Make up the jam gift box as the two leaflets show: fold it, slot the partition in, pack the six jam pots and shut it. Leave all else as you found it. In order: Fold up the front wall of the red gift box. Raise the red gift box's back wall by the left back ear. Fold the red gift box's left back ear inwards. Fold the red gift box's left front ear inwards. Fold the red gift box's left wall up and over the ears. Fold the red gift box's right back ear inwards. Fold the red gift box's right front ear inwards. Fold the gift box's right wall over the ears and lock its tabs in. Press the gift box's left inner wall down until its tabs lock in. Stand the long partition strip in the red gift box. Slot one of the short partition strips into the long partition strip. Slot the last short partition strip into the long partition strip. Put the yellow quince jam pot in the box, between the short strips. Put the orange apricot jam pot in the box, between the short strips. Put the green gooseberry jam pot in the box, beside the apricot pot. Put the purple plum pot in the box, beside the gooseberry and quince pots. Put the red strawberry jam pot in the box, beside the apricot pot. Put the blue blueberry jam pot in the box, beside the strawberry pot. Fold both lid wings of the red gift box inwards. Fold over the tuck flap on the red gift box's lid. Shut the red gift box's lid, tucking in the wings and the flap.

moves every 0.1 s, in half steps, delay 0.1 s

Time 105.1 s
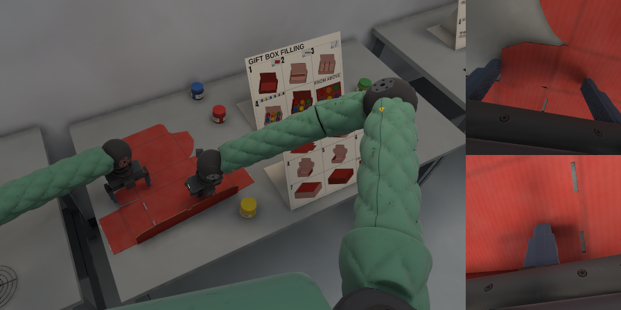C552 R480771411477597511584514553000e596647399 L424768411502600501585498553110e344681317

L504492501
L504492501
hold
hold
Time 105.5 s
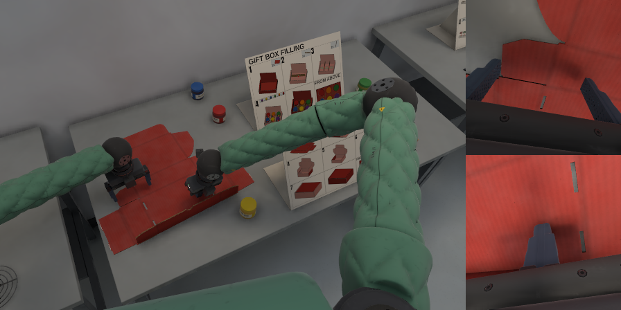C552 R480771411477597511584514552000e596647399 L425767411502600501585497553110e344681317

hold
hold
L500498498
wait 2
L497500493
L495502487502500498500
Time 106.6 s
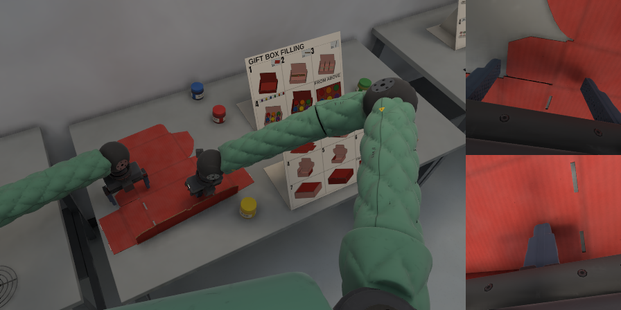C552 R480771411477597511584514553000e597647399 L423769408503600502585496553110e342682314

hold
hold
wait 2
L500500498
hold
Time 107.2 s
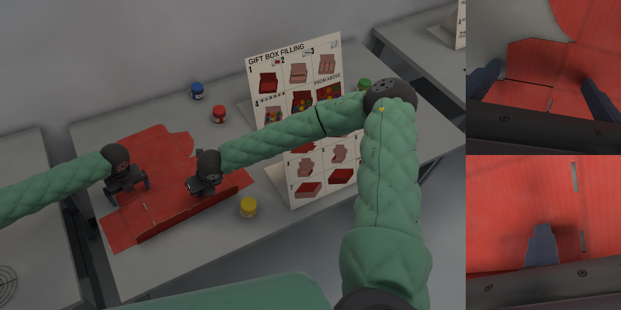C552 R480771411477597511584514553000e596647399 L423770408503600502585496553110e342683314

L500500498
L500500500
L500502498
L500502498
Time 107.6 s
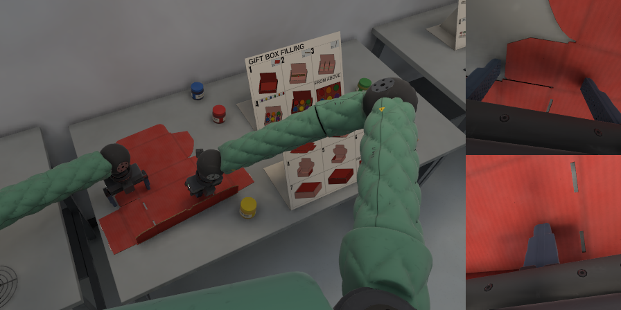C552 R480771411477597511584514553000e596647399 L424771408503600502585496553110e342683314

hold
L498500500
L498502500
L500502500
L500498498
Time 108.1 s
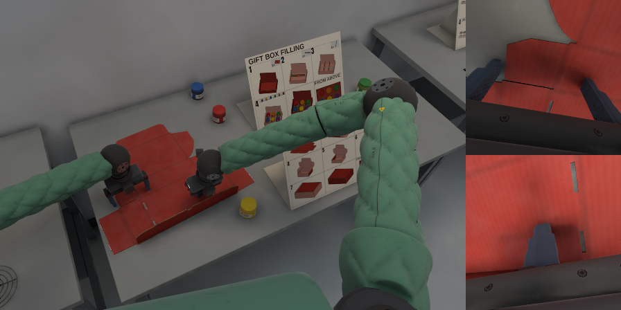C552 R480771411477597511584514553000e596647399 L423771408503600502585496553110e343683314

hold
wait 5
L500498500
L502498500
hold
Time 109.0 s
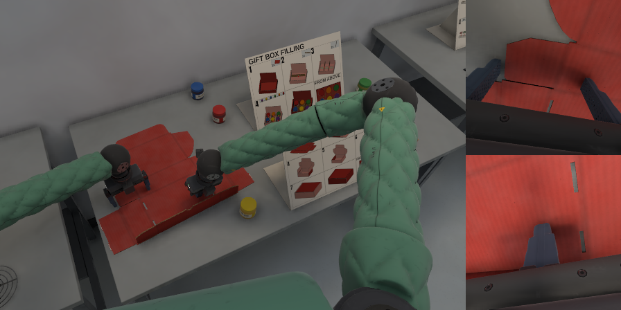C552 R480771411477597511584514553000e596647399 L424771408503600502585496553110e343683314

L502500500
hold
L500498498
L498498498
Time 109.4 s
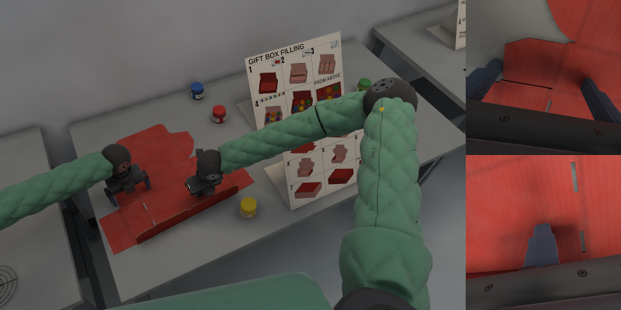C552 R480771411477597511584514553000e596647399 L424771409503600502585496553110e343683315

hold
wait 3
L502498500
L504498501
L506498501
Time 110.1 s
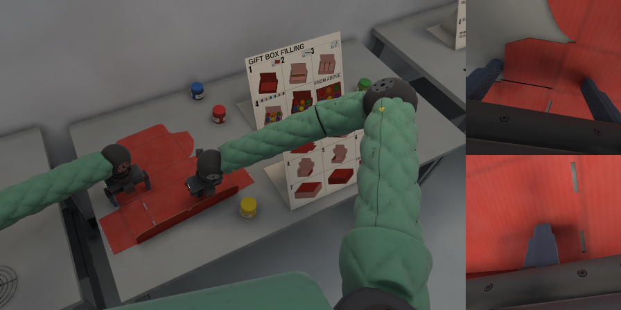C552 R480771411477597511584514553000e596647399 L424771409503600502585496553110e343683315

L504498501
hold
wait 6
L504498501
L505496503
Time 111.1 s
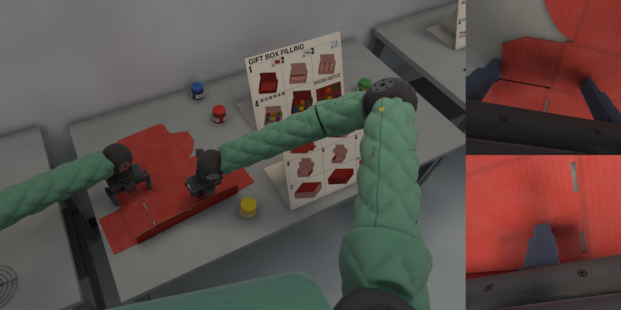C552 R480771411477597511584514553000e596647399 L425771409503600502585497553110e344683315

hold
hold
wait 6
L507498504
hold
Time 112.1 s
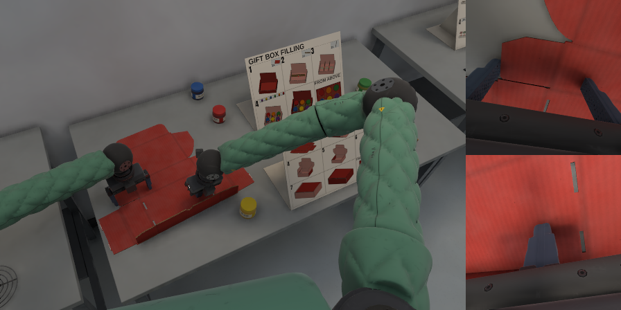C552 R480771411478597511584514552000e596647399 L425771409502600501585497553110e344683316

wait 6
L508496502
L508494502
hold
L508494502
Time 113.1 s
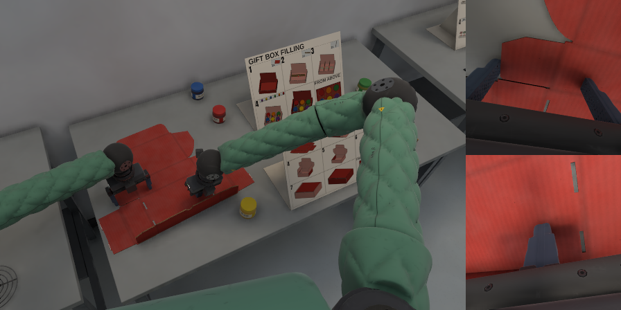C552 R480771411478597511584514552000e596647399 L425771409502600501585497553110e344683316

hold
hold
hold
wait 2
L508494502
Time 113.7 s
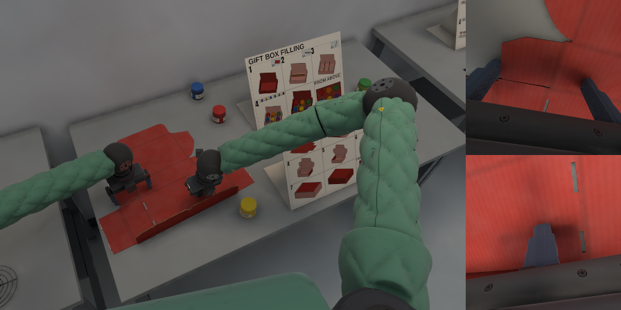C552 R480771411478597511584514552000e596647399 L425771409502600501585497553110e344683316

hold
L508492502
hold
L508494502
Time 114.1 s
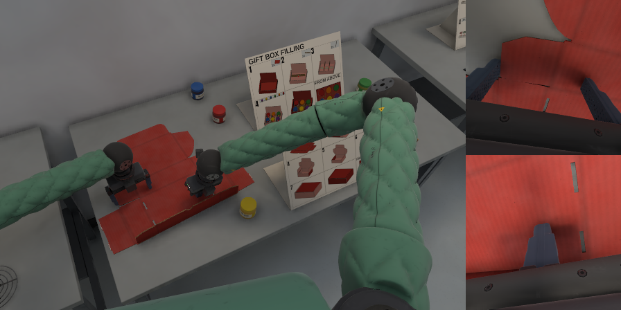C552 R480771411478597511584514552000e596647399 L425770409502600501585497553110e344683316

hold
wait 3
L508496502
L508494502
L508492502
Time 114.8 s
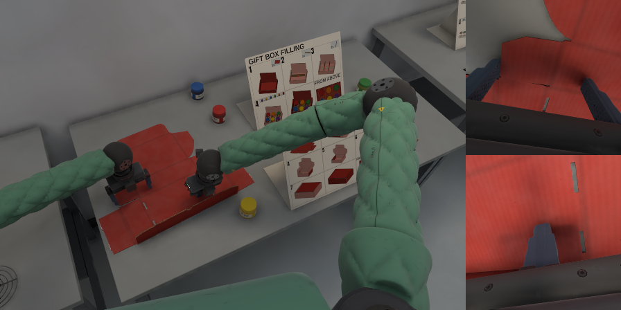C552 R480771411478597511584514552000e596647399 L425770409502600501585497553110e344683316

L506492501
hold
L506496501
hold
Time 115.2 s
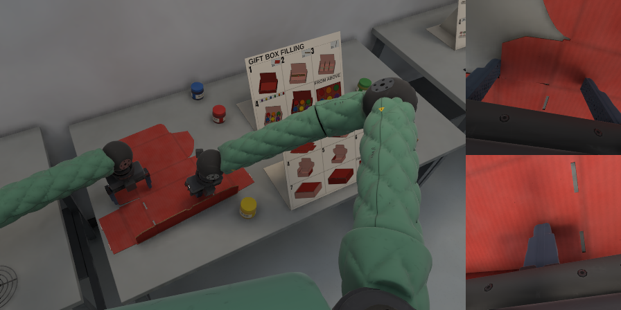C552 R480771411478597511584514552000e596647399 L425769409502600502585497553110e344682316

hold
hold
L506494501
L506492501
L506492501
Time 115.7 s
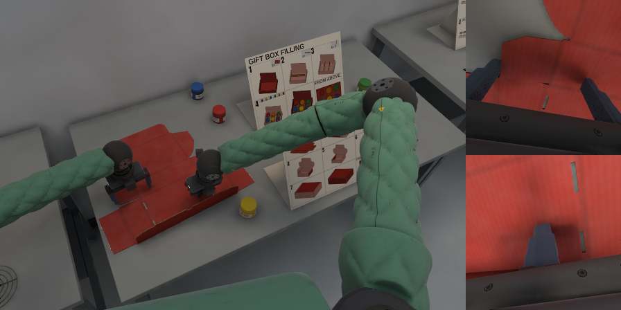C552 R480771411478597511584514552000e596647399 L425768409502600502585497553110e344682316

L506494501
L508494502
L508494502
hold
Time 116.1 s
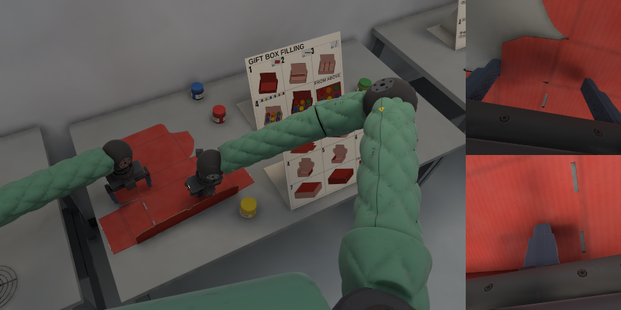C552 R480771411478597511584514552000e596647399 L425768409502600502585497553110e344682316

hold
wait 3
L508496502
L508494502
L508494502
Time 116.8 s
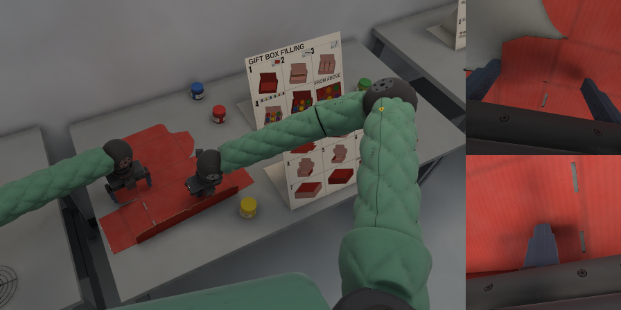C552 R480771411478597511584514553000e596647399 L425767410502600501585497553110e344682316

L508494502
L508494502
L506494501
L506494501
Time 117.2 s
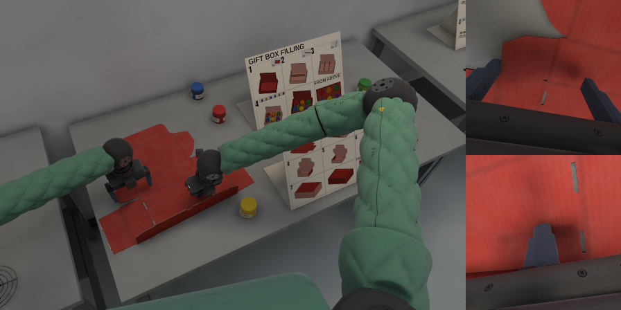C552 R480771411478597511584514553000e596647399 L425766410502600502585497553110e344681316

L508494500
hold
L506498499
hold
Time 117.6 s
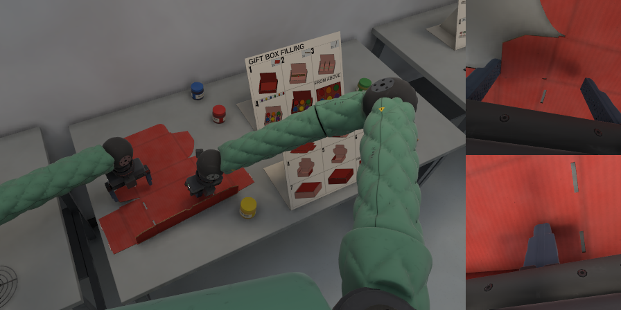C552 R480771411478597511584514552000e596647399 L426765410502600502585497553110e344681316

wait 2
L506498501
L508496502
L508494502
L510494502
L510496502
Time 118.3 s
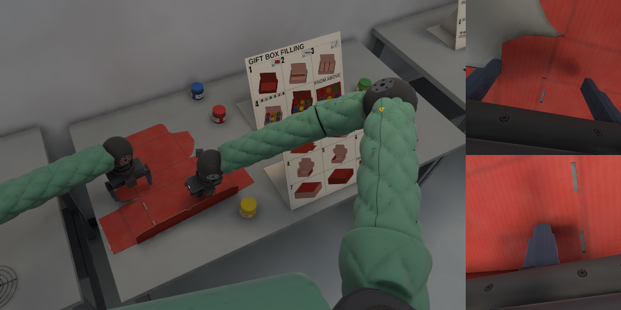C552 R480771411478597511584514553000e596647399 L426765410502600502585497553110e344681317

L509494504
L509494504
L509494504
L510496502
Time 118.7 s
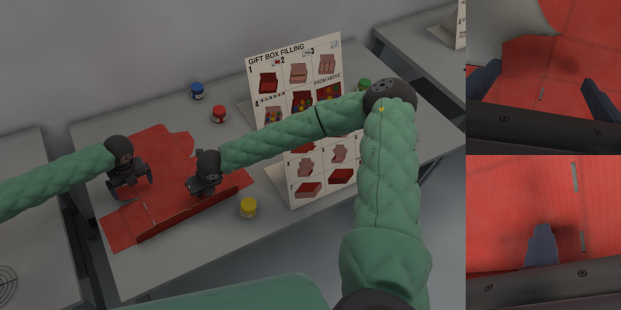C552 R480771411478597511584514553000e596647399 L426763410502600501585498553110e344680317

L510494502
L512494502
L512494502
L511494504
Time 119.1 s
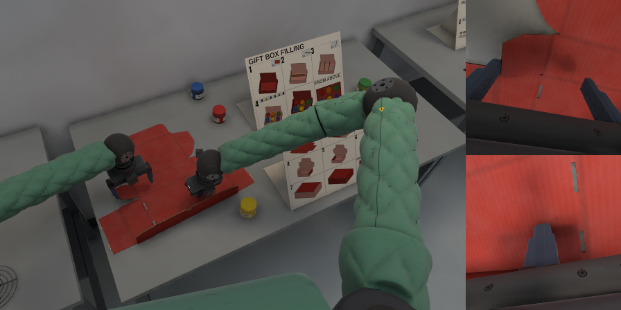C552 R480771411478597511584514552000e596647399 L427762411502600501585498553110e344680318

L511494504
L511494504
L511496504
L511496504
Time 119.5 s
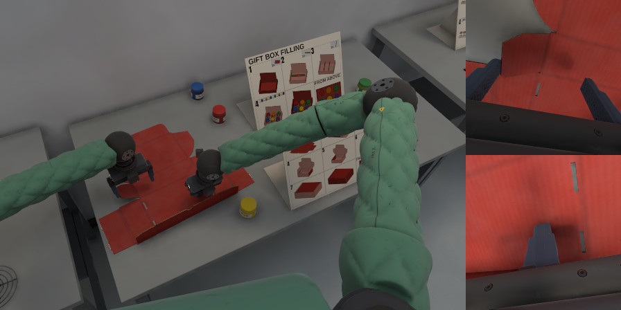C552 R480771411478597511584514553000e596647399 L428760411502600501585498553110e345679319

L512496502
L512498502
L510498502
L502494500
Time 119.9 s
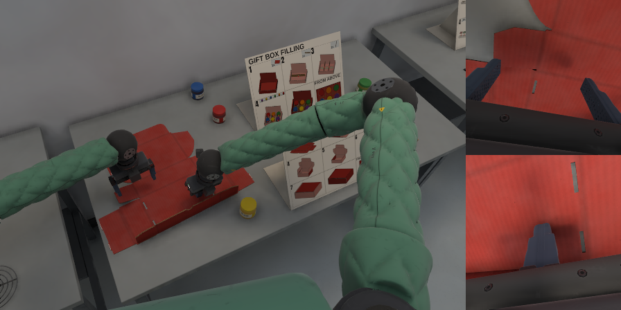C552 R480771411477597511584514552000e596647399 L430760412503600502585497553110e346679319

L500492498e505496505
L500494498
hold
L500500500
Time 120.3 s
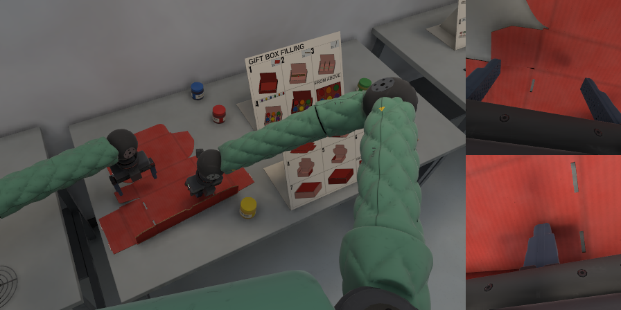C552 R480771411477597511584514552000e596647399 L430759412503600502585496553110e345678319

hold
hold
hold
L496498497500500498500
L495498497503500496495
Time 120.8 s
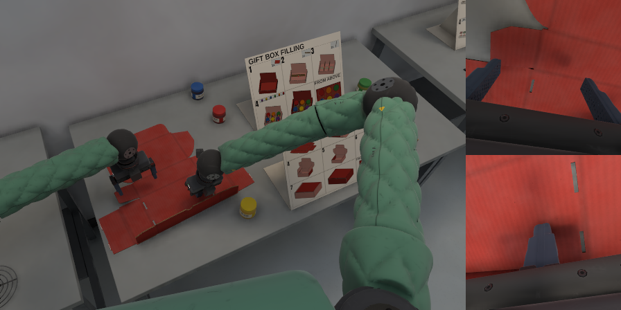C552 R480771411477597511584514552000e596647399 L430759412503600502585496553110e345679319

L491498496503500495500
L487498493504500493493
L483500492506500491500
L481500494508502489493
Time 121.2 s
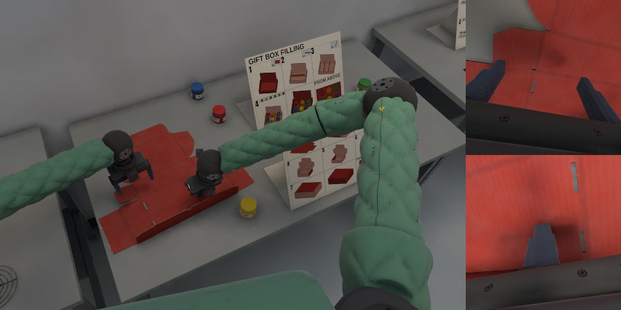C552 R480771411477597511584514553000e596647399 L428759412508600505584491553098e342680315

L479498492509502488500
L475496491509500486491
L476498489510500484500
L476498489510500484491
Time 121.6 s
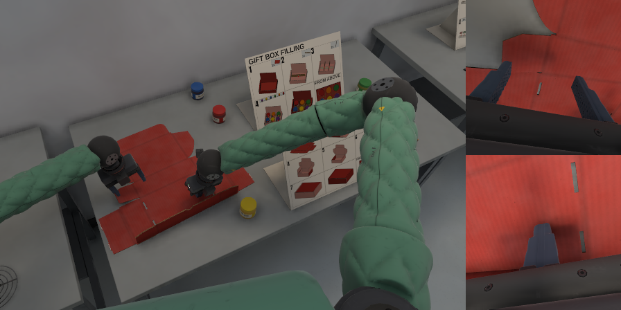C552 R480771411477597511584514553000e596647399 L424759410517598511583479551082e335682306

L478498489510500482500
L479498492512500482490
L475500491512500480500e477514456
L477500491512500480490
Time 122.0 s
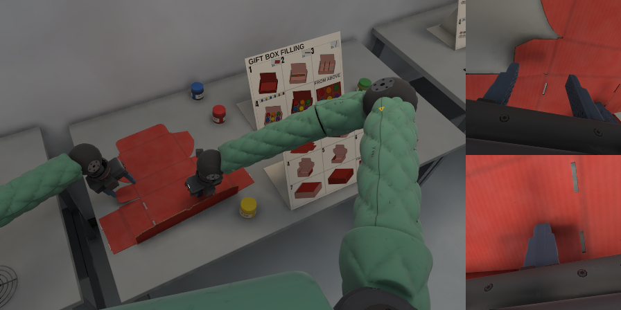C552 R480771411477597511584514553000e596647399 L419759408530593519580464549063e329684295

L479500492512502480500
L481500492512502480490
L481504492512500480500
L483506492512500480491
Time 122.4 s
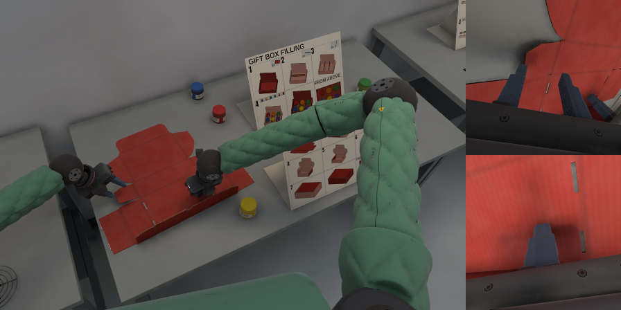C552 R480771411478597511584514553000e596647399 L414759406544586527574449544043e325688285

L481514492510500482500
L485514495510500482491
L488520498512500482500
L492524498512498482500
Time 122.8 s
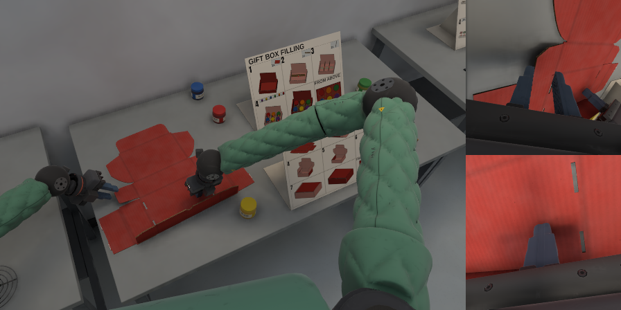C552 R480771411478597511584513553000e596647399 L410762405555576533565436540025e324694276

L505522503507500487500
L514518509503500495500
L524510513
L525502516500500500503e514506530
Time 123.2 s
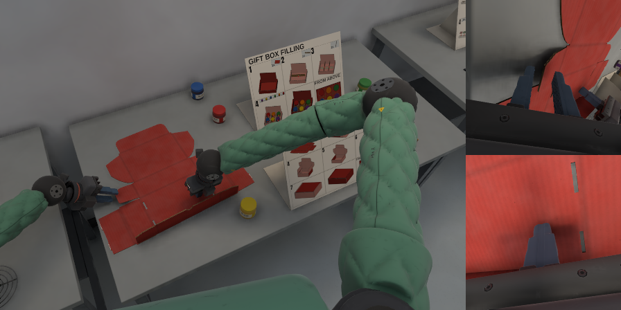C552 R480771411478597511584513553000e596647399 L411767406561571537560429537025e326699276

L527496516
L527494518
L525494516500500502496
L525494516498502500500
